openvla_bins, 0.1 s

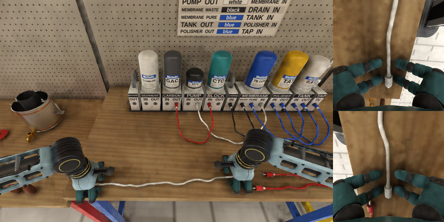R 240 246 568, 0 70 71, -5 -71 70, 21, tips 19 -19 109, 19 19 109, -19 19 109, -19 -19 109. L -251 266 549, 0 71 71, 6 71 -70, 21, tips 19 18 109, 19 -19 109, -19 -19 109, -19 18 109. Base. Head 0 45. Camera 569, 0 -71 -71

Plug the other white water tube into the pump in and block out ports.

127 129 128 128 128 128 48 128 128 128 128 128 128 128 128 128 128 128 128 128 128 128 128 128 128 49 128 128 128 128 128 128 128 128 128 128 128 128 128 128 128 128 128
